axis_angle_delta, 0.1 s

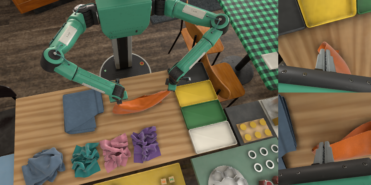R 552 -148 105, -15 0 -99, 1 100 0, 2. L 555 212 116, 0 0 -100, 90 -43 0, 2. Base. Camera 1034 -170 1293, -39 13 -91, 25 97 3

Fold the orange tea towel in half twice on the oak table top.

right position: -2.0 0.1 -2.8; rotation: -0.02 -1.00 0.00 4.0; gripper: 0.0
left position: -1.9 0.0 -1.9; gripper: 0.2
base: 0.0 0.0 0.0
